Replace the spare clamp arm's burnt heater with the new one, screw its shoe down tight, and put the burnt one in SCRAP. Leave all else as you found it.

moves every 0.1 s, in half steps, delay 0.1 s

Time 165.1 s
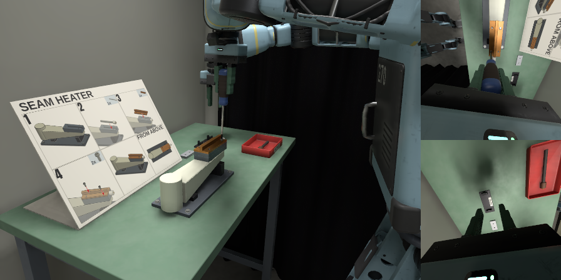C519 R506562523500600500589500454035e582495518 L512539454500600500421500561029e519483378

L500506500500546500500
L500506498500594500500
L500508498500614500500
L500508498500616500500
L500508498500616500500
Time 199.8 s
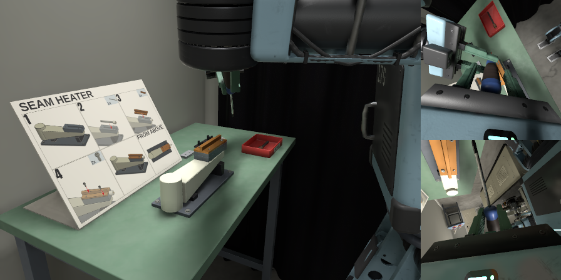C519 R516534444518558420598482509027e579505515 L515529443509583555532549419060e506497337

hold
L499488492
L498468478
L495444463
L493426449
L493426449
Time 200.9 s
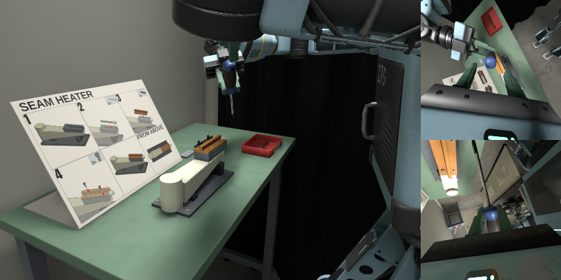C519 R516534445518558420598482509027e579505515 L513510430510583555532549419060e507489327

hold
B504499500
B516497500
B532494500
B544492500
B550491500
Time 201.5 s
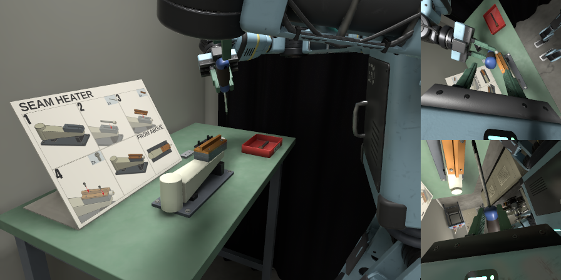C519 R509533449517558420598483509027e573505518 L506509434509583555532550419060e501488330

R496502504500500500500 B547491500
B537492500
B521496500
hold
hold
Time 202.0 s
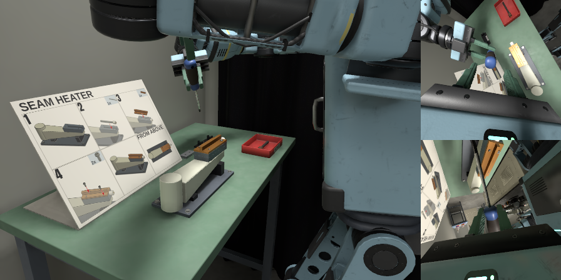C519 R490534461518558420598482509027e554505530 L487510446510583554532549419060e482489342

hold
hold
hold
hold
R500498498
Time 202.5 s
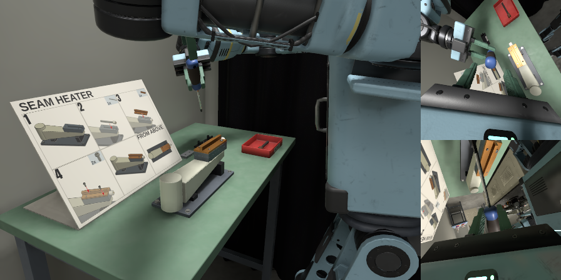C519 R492534459518558420598483509027e555505530 L489510444510583555532549419060e482489341

hold
hold
hold
R496510524508506499500
R491520549518514498500
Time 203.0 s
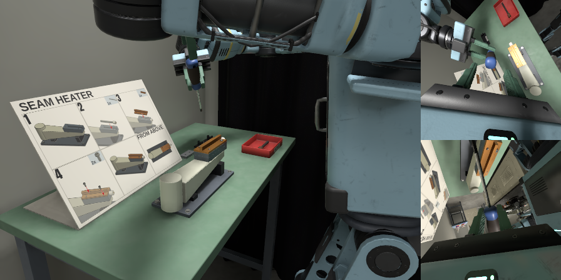C519 R492534460517558421598483509027e555505530 L489510444510583555532549419060e482489341

R487532577527522494500
R481544599535528493500
R480550611539532494500
R479550617541532494500
R479550619541532492500e511476509
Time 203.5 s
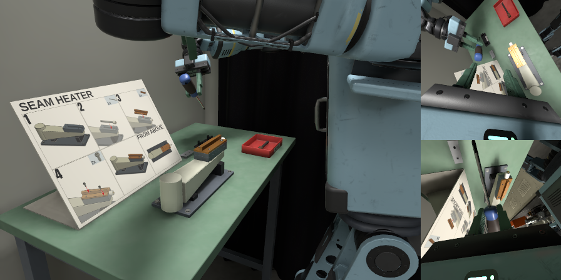C519 R488545484504579438595479479027e560501534 L489510444510583555532549419060e482489341

R481550619543532492500
R481550619543534492500
R481548619543534492500
R483548619543532492500
R483548617541530494500
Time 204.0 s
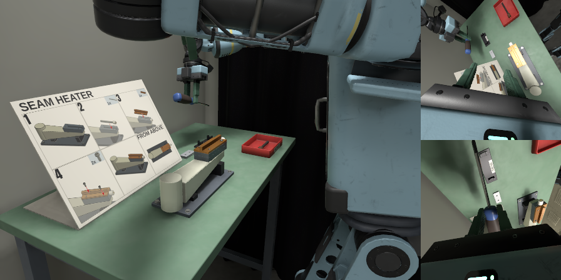C519 R483559517498596473581486443027e561497535 L489510444510583555532549419060e482489341

R484556605537528495500
R488568589531524495500
R492588562520514496500
R495600538510506499500
R496596520
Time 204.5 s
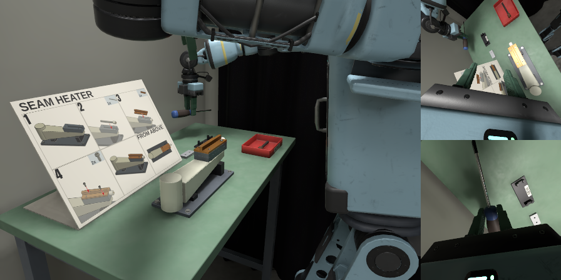C519 R481578541500600499567499426027e555502530 L489510444510583555532549419060e482489341

R497578512
R498558504
R498540500
R498532500
R500528498
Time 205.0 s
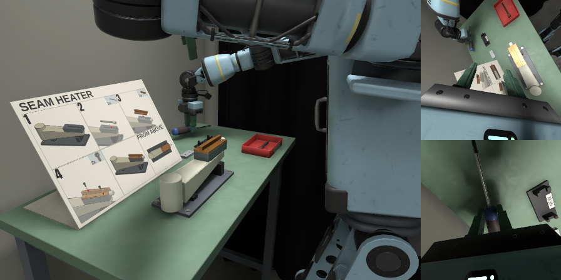C519 R480594544500600500567500426027e550514524 L489510444509583555532550419060e482489341

R502518498 L500500500
hold
hold
hold
R500500500500500500529
hold
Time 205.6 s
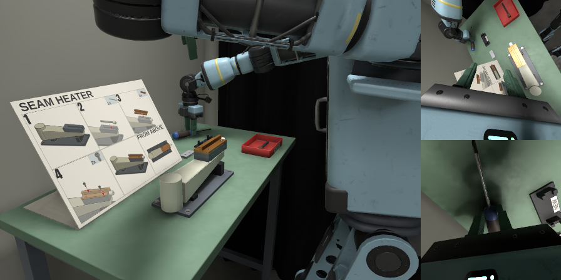C519 R480598543500600500567500426027e550516522 L489510444510583555532549419060e482489341

hold
hold
R498496500
R498478500
R500456500
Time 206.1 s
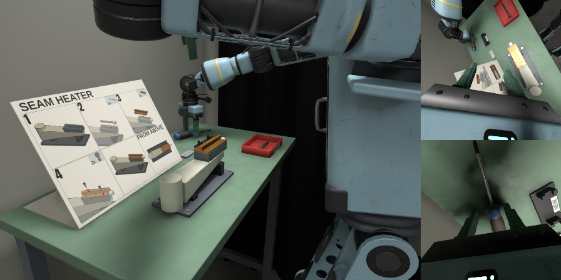C519 R480597544500600500567500426056e550516522 L489510444510583555532549419060e482489341

R502432498
R507414493e521438534
R516406479
R527408468
R534416461
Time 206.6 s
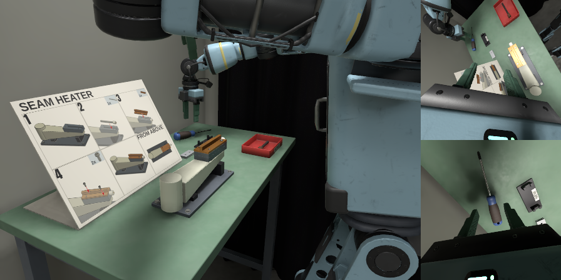C519 R481578541499600500567501426056e555503531 L489510444510583555532550419060e482489341

R534426461
R527442466
R518460476
R509480487
hold
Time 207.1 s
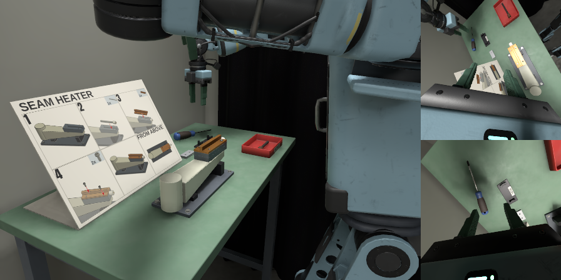C519 R489561532499600500567501426056e565492538 L489510444510583555532549419060e482489341

hold
hold
hold
hold
hold
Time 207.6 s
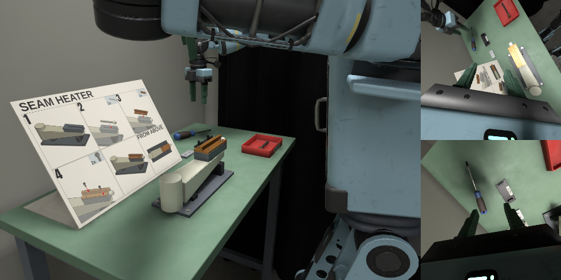C519 R489560532500600500567500426056e565492538 L489510444510583555532549419060e482489341

hold
hold
hold
hold
hold
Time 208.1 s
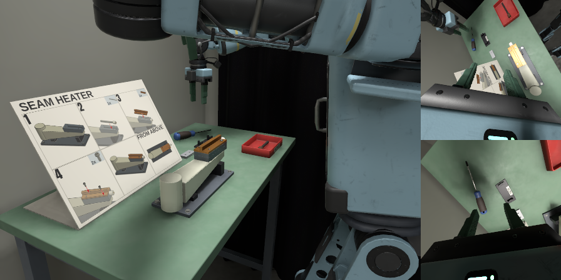C519 R489560532500600500567500426056e565492538 L489510444510583555532549419060e482489341

done
